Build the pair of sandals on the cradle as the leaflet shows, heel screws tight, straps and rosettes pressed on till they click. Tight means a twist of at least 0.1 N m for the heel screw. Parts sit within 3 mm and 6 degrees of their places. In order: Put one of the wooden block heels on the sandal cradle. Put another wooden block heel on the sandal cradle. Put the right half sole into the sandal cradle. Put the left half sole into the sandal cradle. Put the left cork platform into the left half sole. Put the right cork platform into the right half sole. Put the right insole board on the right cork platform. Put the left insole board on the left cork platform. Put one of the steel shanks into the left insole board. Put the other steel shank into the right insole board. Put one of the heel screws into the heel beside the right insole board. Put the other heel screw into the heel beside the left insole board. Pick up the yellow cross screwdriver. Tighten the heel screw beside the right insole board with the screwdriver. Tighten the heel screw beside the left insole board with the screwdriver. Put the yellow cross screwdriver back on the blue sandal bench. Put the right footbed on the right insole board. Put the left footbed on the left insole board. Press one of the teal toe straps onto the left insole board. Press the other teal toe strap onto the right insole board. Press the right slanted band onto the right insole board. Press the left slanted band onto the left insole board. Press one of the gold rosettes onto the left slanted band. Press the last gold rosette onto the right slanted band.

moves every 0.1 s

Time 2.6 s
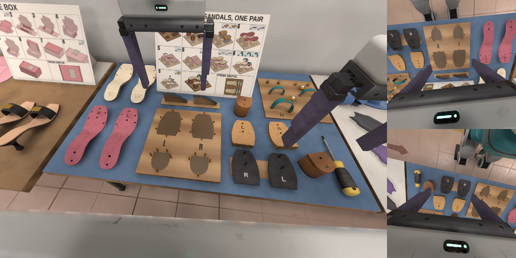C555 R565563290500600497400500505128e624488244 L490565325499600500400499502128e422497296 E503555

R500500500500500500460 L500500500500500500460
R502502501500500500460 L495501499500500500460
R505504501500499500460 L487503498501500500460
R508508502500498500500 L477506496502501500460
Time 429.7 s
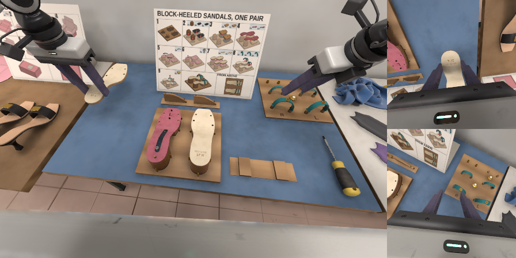C555 R581583347490589544598501521056e625562269 L421590345500599510400499509057e381522276 E503555

L519490460493500501500
L523492463494500501500
L527494465495500500500e501493500
L531495468496500499500
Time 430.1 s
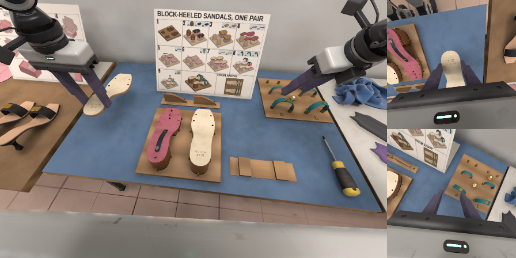C555 R581583347490589544598501521056e625562269 L431587329499600503400498509057e380520274 E503555

L534497472497500500500
L537499475
L539499478
L540500479e516490515
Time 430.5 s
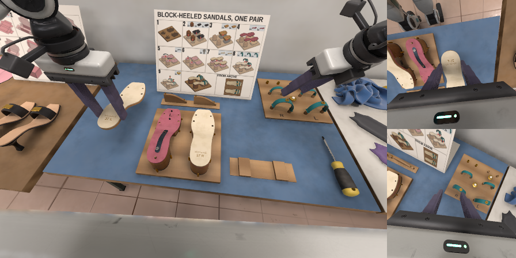C555 R581584347490589544598501521056e625562269 L446586318498600500400498509057e385518279 E503555

L539500479
L539499479
L539500480
L538504480
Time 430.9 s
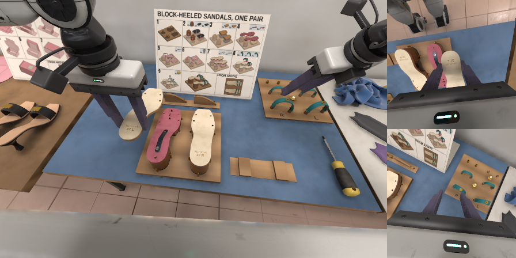C555 R581583347490589544598501521056e625562269 L464586309498600500400498509057e394513287 E503555

L535507481e525493517
L526514486
L516521492
L507522496
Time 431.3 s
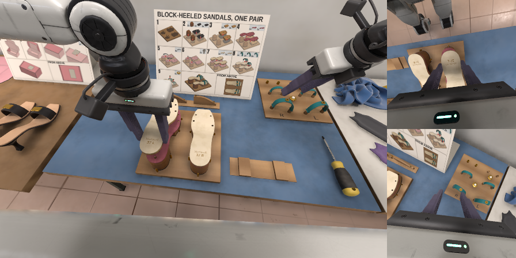C555 R581583347490589544598501521056e625562269 L475592303498600500400498509057e403512294 E503555

L501516499
L500508500
hold
L500500500
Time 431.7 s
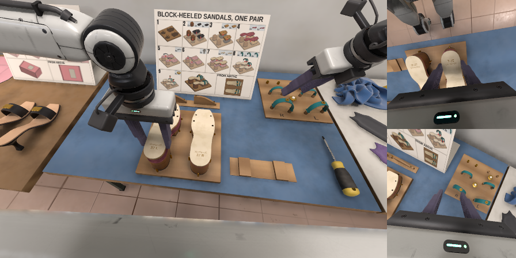C555 R581583347490589544598501521056e625562269 L476596303499600500400499509057e404515295 E503555

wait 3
L500501500
L500502500
L500504500
L501504500
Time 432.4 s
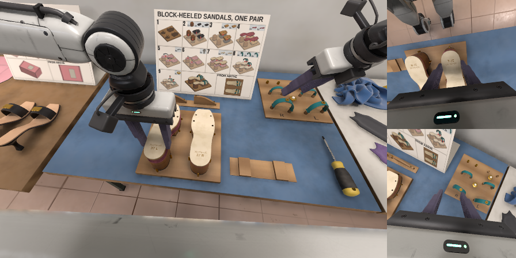C555 R581583347490589544598501521056e625562269 L476597303499600500400499509057e404515295 E503555

L501503499
L501502499
hold
L500501500
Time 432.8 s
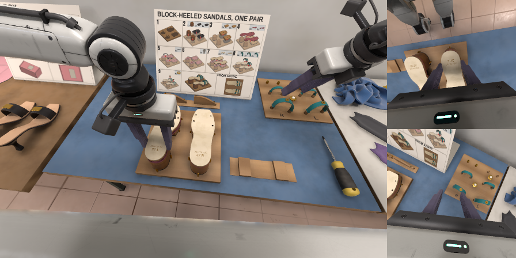C555 R581583347490589544598501521056e625562269 L476598302499600500400499509057e404516296 E503555

hold
hold
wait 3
L500501500499500500500
hold
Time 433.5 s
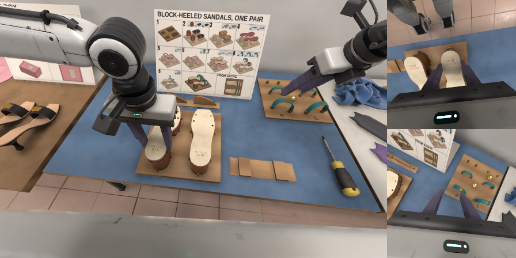C555 R581583347490589544598501521056e625562269 L476599302499600500400499509057e404516296 E503555

L499502500
L499502500
L500503500
L501504500
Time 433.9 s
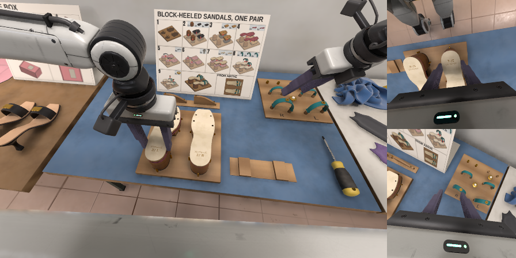C555 R581583347490589544598501521056e625562269 L476599303499600499400499509057e404516296 E503555

L500504500
L500503500
L500503500
L500504500
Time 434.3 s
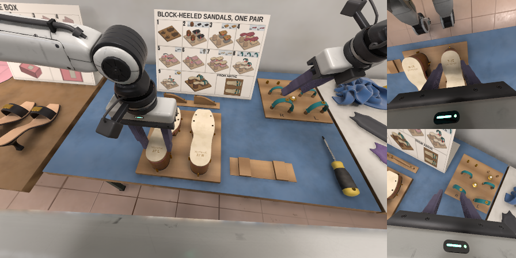C555 R581583347490589544598501521056e625562269 L476601303499600500400499509057e404517296 E503555

hold
L500500500
hold
hold
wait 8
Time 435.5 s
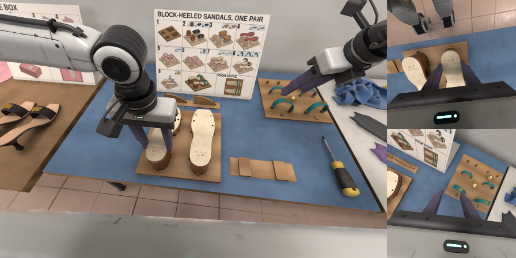C555 R581583347490589544598501521056e625562269 L476601303499600500400499509057e404517296 E503555

L500500499500500500519
hold
L500500500
hold
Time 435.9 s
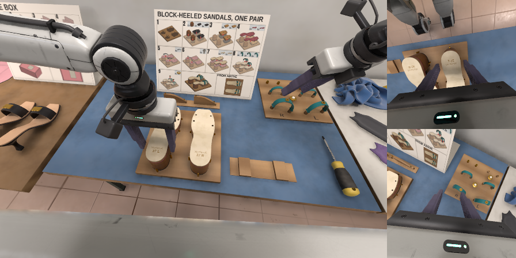C555 R581583347490589544598501521056e625562269 L476601303499600500400499509076e404517296 E503555

hold
hold
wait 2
L500492500
L499482501
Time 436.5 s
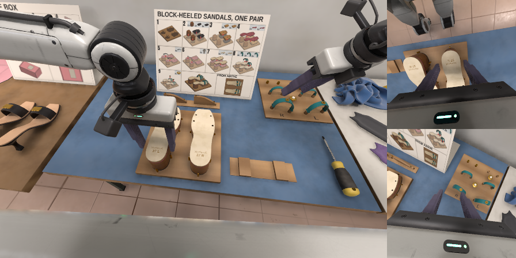C555 R581583347490589544598501521056e625562269 L476598302499600500400499509076e404517296 E503555

L496473506
L491470513
L483476525
L477485534
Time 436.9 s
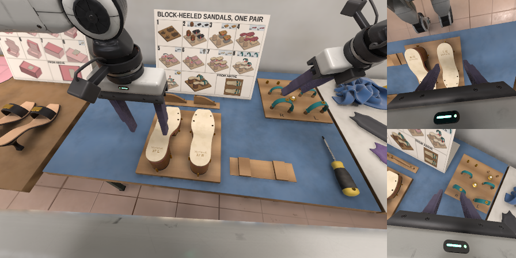C555 R581583347490589544598501521056e625562269 L471587311499600500400499509076e400513293 E503555

L473492539
L473495539e491502494
L476496534
L480495528
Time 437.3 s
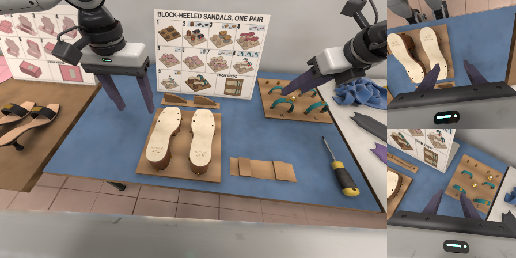C555 R581583347490589544598501521056e625562269 L460585326499600499400500509076e396515290 E503555

L484497521
L489498516
L495499508
L499500502
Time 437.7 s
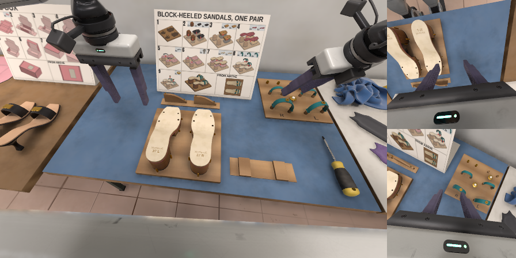C555 R581583347490589544598501521056e625562269 L456584331499600499400499509076e396516290 E503555

L500500500500500500500
hold
hold
B500500501
B501500509
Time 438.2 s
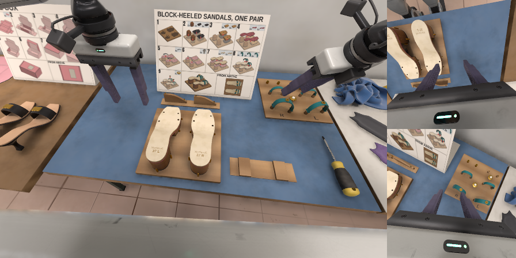C555 R581583347490589544598501521056e625562269 L455584331499600499400499509076e396516290 E503555

B503500523
R499500501 L499501500 B505500539
R498500501 L498501500 B507500553
B508501562
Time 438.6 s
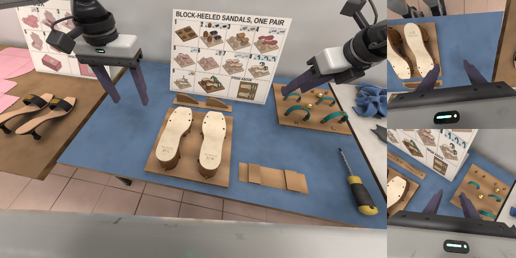C555 R581583347489589544598501522056e625562269 L455584331499600499400499509076e395516289 E503555

B509501567
B509501567
B508500563
R500500500 B507500554
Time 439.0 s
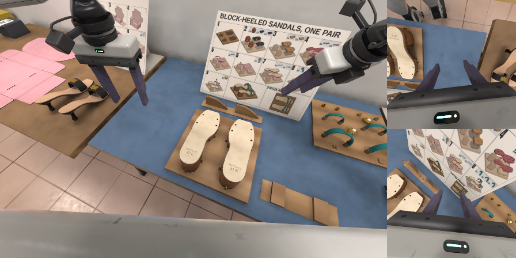C555 R581583347490589544598501521056e625562269 L455584331499600499400499509076e395516289 E503555

B506500542
B504500527
R501500500 B501500512
R502500499 L502499500
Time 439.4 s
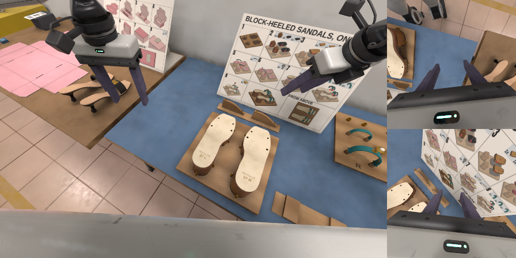C555 R581583347490589544598501521056e625562269 L455584331500600499400500509076e395516289 E503555

hold
hold
R500500500
hold
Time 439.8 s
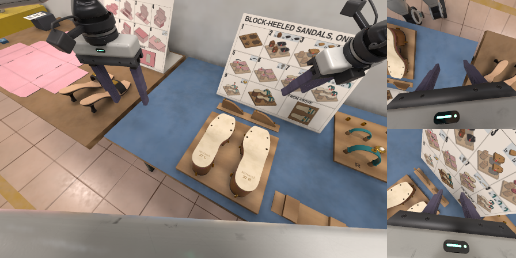C555 R581583347490589544598501521056e625562269 L456584331499600499400499509076e396516290 E503555

hold
hold
E492500
E468500
E435500
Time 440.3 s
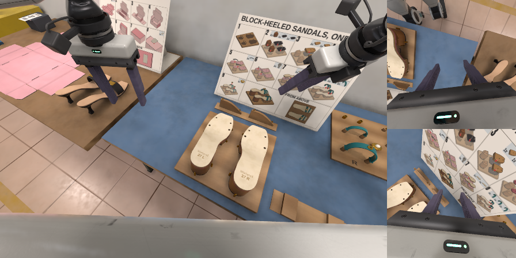C555 R577583350488589544597501525056e623562273 L452584329499600499400499505076e394516285 E501555

E407500
E393500
E400500
E427500
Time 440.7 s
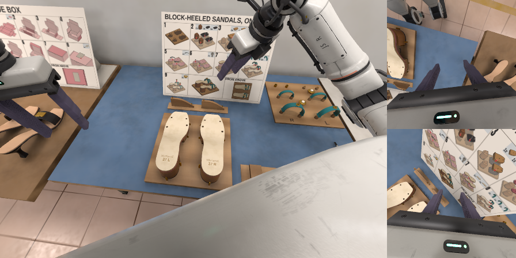C555 R524583369471589535578501562056e598562318 L418584300500600499407499464076e383516236 E477555

hold
hold
hold
hold
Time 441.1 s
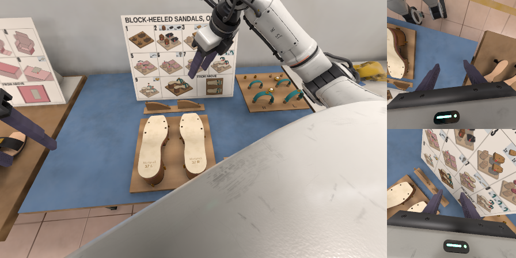C555 R505583371467589531569501573056e585562331 L410584287500600499413499451076e384516219 E469555

hold
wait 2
R507500501500497499474
R515501502499494497500
R525502504498492495500
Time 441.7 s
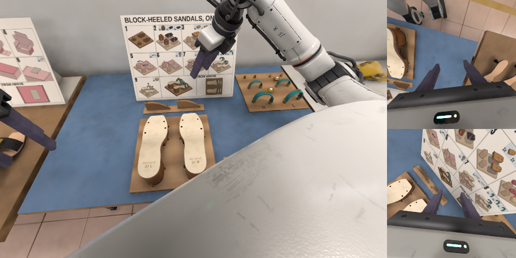C555 R508583371467590529565500576053e587561330 L410584287500600499413499451076e384516219 E469555

R532502505498489494500
R537502506497487493500
R540502507497485493500
R542501507497485492500
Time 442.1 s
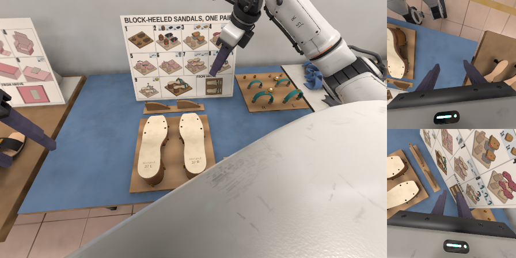C555 R524584374471594519549497587030e595556328 L410584287500600499413499451076e384516219 E469555

R543502506497485492500e518482494
R542502507498485492500
R542502507498485492500
R542502507497485492500
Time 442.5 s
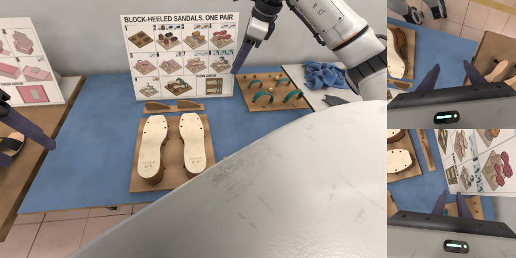C555 R543585378479597510528496596030e602550325 L410584287500600499413499451076e384515219 E469555

R542503509497485491500e506488498
R542507512497484491500
R543511514498485492500
R539519518498487493500
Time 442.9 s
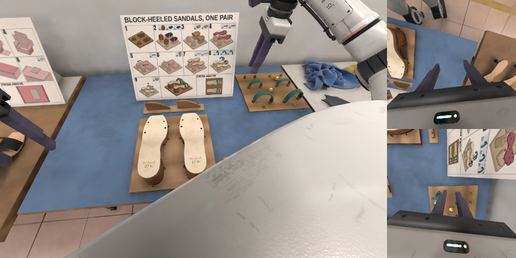C555 R562587383490599502505498600030e604546324 L410584287500600499413499451076e384515219 E469555

R534525522498489494500
R523529518499492495500
R513530511500495496500
R506525506
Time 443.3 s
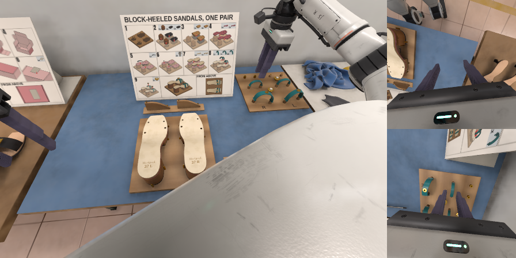C555 R573599390497600499492501600030e602548325 L410584287500600499413499451076e384515219 E469555

R502518503
R500510501
R500503500
hold
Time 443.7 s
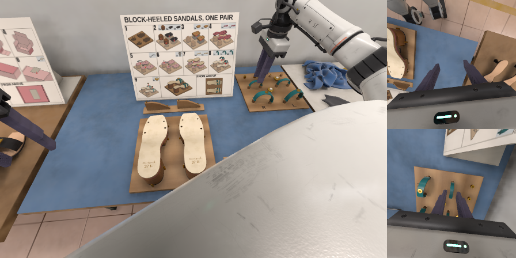C555 R573604391497600499492500600030e602550325 L410584287500600499413499451076e384515219 E469555

hold
hold
R500501500
R500503500
R500505500
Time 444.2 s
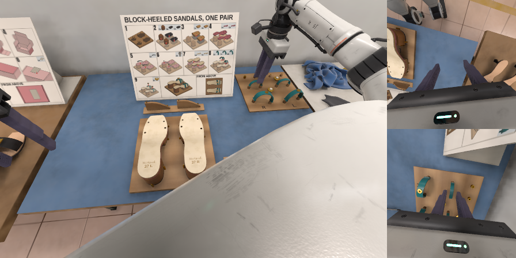C555 R573605391497600500492500600030e602550325 L410584287500600499413499451076e384515219 E469555

R500506500
R500506500
R500505500
R500505500
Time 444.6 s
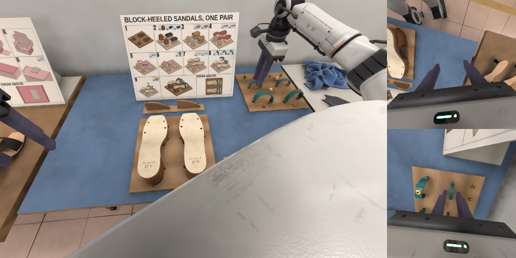C555 R573607391497600500492500600030e602550325 L410584287500600499413499451076e384515219 E469555

R499506500
R499506500
R500505500
R500503500
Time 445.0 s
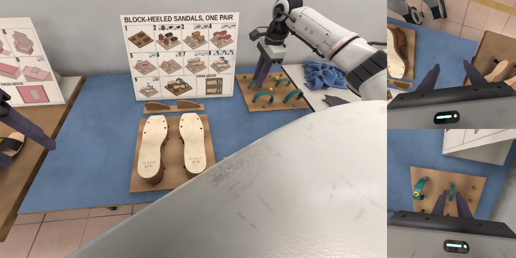C555 R573610391497600499492500600030e602551324 L410584287500600499413499451076e384515219 E469555

R500502500
hold
hold
hold
R500499500500499500470
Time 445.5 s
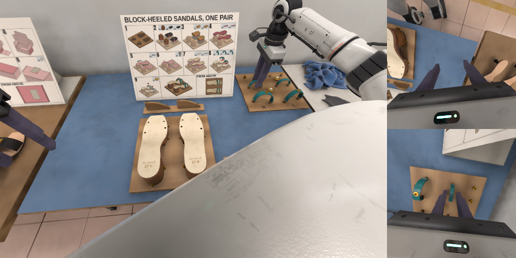C555 R573610391497600499491500600030e603551324 L410584287500600499413499451076e384515219 E469555

hold
hold
hold
hold
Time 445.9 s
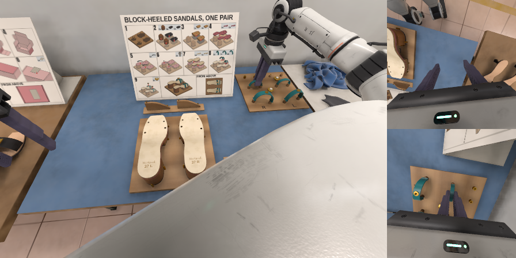C555 R573610391497600499491500600011e602551324 L410584287500600499413499451076e384515219 E469555

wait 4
R500498500
R500496500
R501494500
R501494500
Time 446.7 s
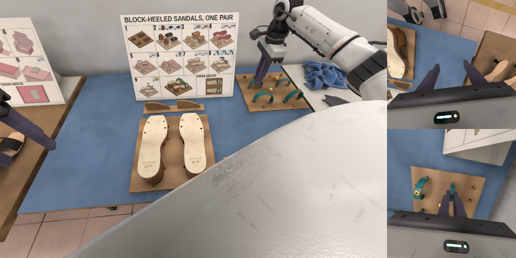C555 R573608391497600500491500600011e603551325 L410584287500600499413499451076e384515219 E469555

R500494500
R500494500
R500495500
R500495500
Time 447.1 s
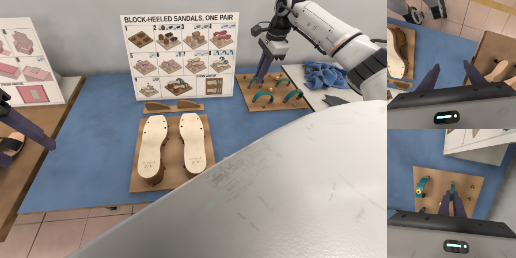C555 R573606391497600500491500600011e602550325 L410584287500600499413499451076e384515219 E469555

R500495500
hold
R500499500
hold
hold
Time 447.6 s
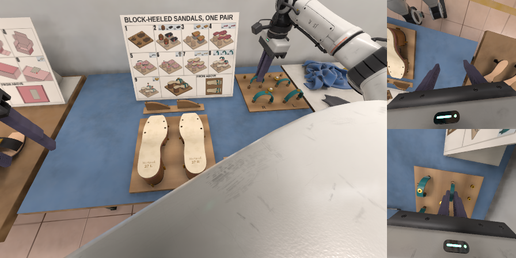C555 R573604391497600499491500600011e602550325 L410584287500600499413499451076e384515219 E469555

R500492499
R498483496
R492476489
R485475481
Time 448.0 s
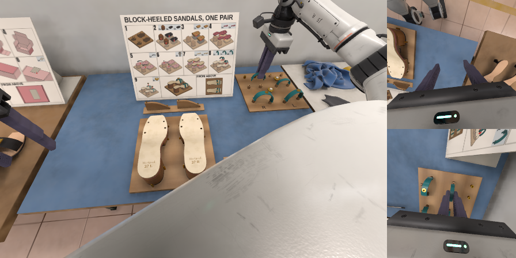C555 R572598389497600500491500600011e603548325 L410584287500600499413499451076e384515219 E469555

R476482473
R469489468
R465493466
R464493466
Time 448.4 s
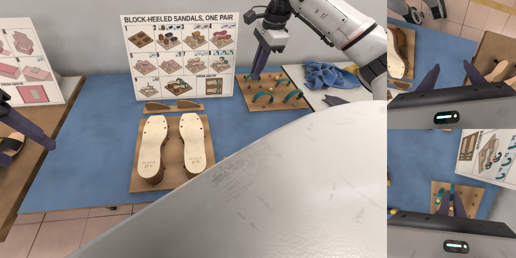C555 R560592376498600500491499600011e605547323 L410584287500600499413499451076e384515219 E469555

R462494467e497496503
R461495468e494493506
R458495471e488496510
R456497473e482496514
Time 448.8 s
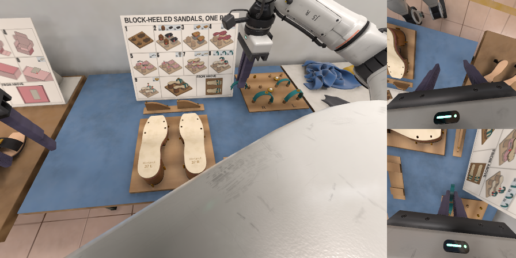C555 R543590362498600500491500600011e602546326 L410584287500600499413499451076e384516219 E469555

R455498476e478494516
R454498478e473494517
R453499480e471491517
R453501483e468491516
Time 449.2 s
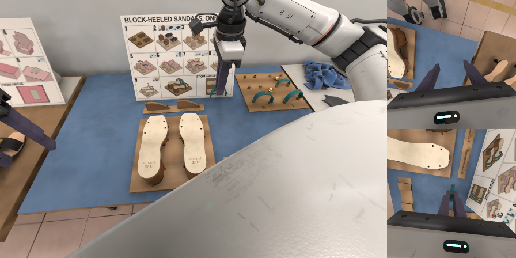C555 R523589352498600500491500600011e590542333 L410584287500600499413499451076e384515219 E469555

R453501484e465491515
R453501485e462491514
R453502485
R452500484e461490509
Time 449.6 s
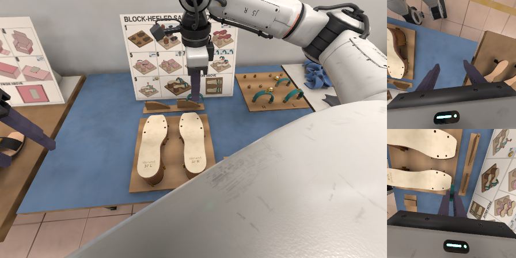C555 R503589344498600499491500600011e573539339 L410583287500600499413499451076e384515219 E469555

R452499484
R452500484
R453503484
R455505486
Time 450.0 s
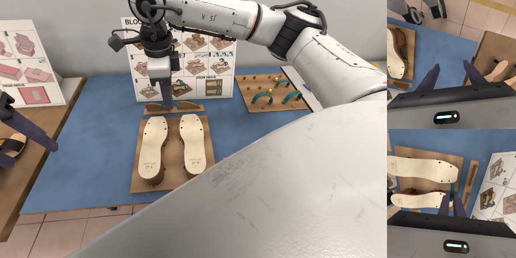C555 R482591337498600499491501600011e553538341 L410585287500600499413499451076e384516219 E469555

R466513489
R479521492
R490522497
R497518499
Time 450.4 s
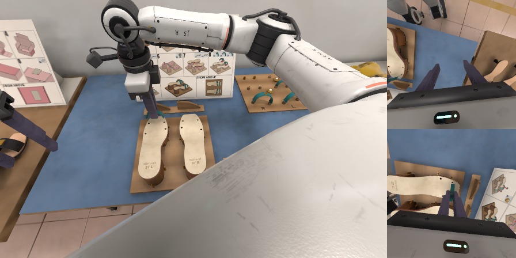C555 R471599333498600499491500600011e543541339 L410585287500600499413499451076e384516219 E469555

R500510500
hold
hold
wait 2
R500501499
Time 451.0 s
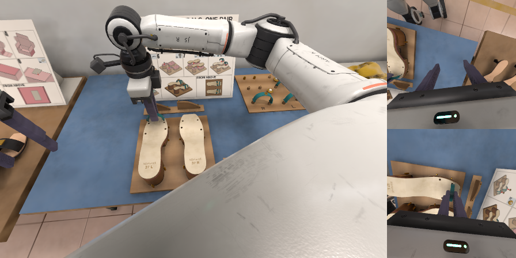C555 R471601333497600499491500600011e544543339 L410585287500600499413499451076e384516219 E469555

hold
R500502499
R500502499
R500502499
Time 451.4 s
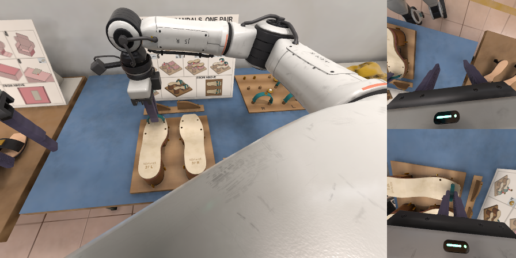C555 R471602333497600499491500600011e544543339 L410585287500600499413499451076e384516219 E469555

R499502500
hold
hold
R500500499499500501500
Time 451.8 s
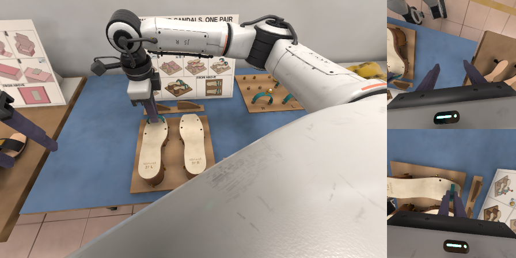C555 R471602333497600499491500600011e544543339 L410585287500600499413499451076e384516219 E469555

hold
R501500500500500500500
hold
hold
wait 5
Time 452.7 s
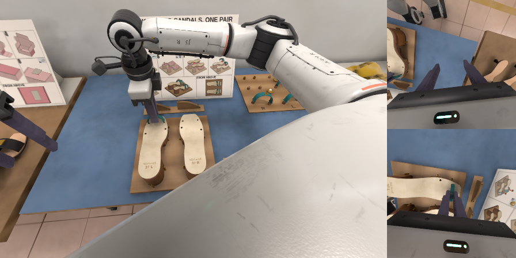C555 R471602333497600499491501600011e544543339 L410585287500600499413499451076e384516219 E469555

R500502500
R500503500
R500504500
R500503500
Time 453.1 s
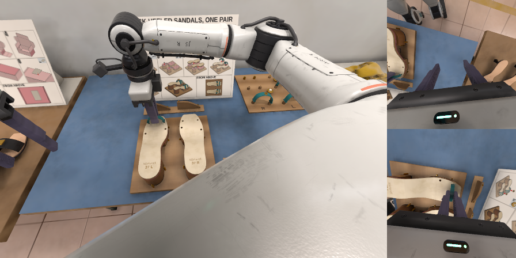C555 R471604333497600499491501600011e544544339 L410585287500600499413499451076e384516219 E469555

R500503500
R500503500
R500504500
R500504500
